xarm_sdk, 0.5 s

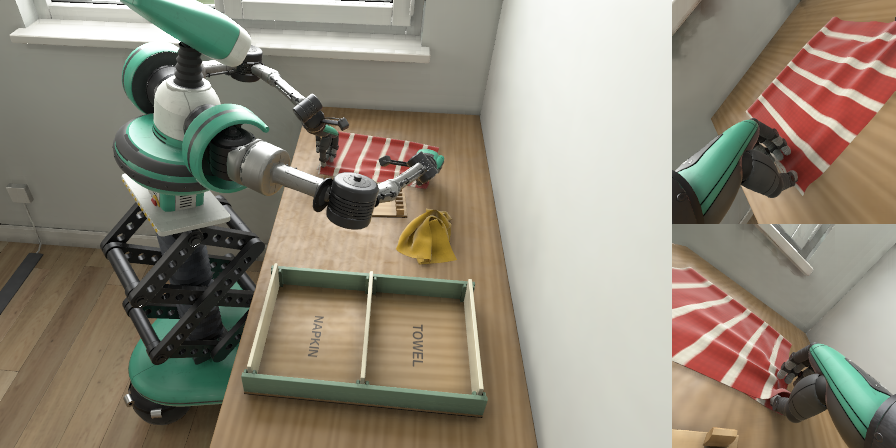R 621 -258 23, 27 22 -94, 73 59 34, 25, tips 15 26 124, 21 66 125, 4 66 126, -12 66 122, -28 68 110. L 439 -37 25, -12 -7 -99, -88 -46 14, 24, tips 15 -27 125, 21 -66 126, 4 -65 125, -13 -66 122, -28 -67 109. Base. Camera -324 -1186 975, 43 62 -66, 82 -57 0
right.set_servo_cartesian([620.9, -258.1, 22.8, 159.9, -0.2, 128.8])
right.set_gripper_position(220)
right.move_thumb(15.3, 26.3, 124.5)
right.move_index(20.9, 65.9, 125.3)
right.move_middle(4.3, 66.5, 125.7)
right.move_ring(-12.4, 66.1, 121.7)
right.move_little(-27.6, 67.9, 109.5)
left.set_servo_cartesian([439.4, -36.9, 25.1, 171.8, -0.2, -62.3])
left.set_gripper_position(214)
left.move_thumb(15.3, -26.5, 124.9)
left.move_index(20.8, -66.0, 125.6)
left.move_middle(4.1, -65.3, 125.2)
left.move_ring(-12.5, -65.8, 121.6)
left.move_little(-27.6, -67.4, 109.2)
base.move(0.0, 0.0, 0.0)

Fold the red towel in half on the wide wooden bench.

right.set_servo_cartesian([616.1, -263.0, 47.8, 160.5, -0.1, 126.6])
right.set_gripper_position(480)
right.move_thumb(14.9, 9.3, 123.8)
right.move_index(20.9, 76.4, 125.3)
right.move_middle(4.1, 76.5, 125.5)
right.move_ring(-12.4, 76.9, 121.7)
right.move_little(-27.6, 79.0, 109.6)
left.set_servo_cartesian([438.1, -39.4, 50.0, 174.0, -0.4, -66.0])
left.set_gripper_position(316)
left.move_thumb(15.3, -21.5, 124.4)
left.move_index(21.0, -72.2, 125.5)
left.move_middle(4.1, -72.5, 125.1)
left.move_ring(-12.6, -72.9, 121.6)
left.move_little(-27.6, -74.9, 109.2)
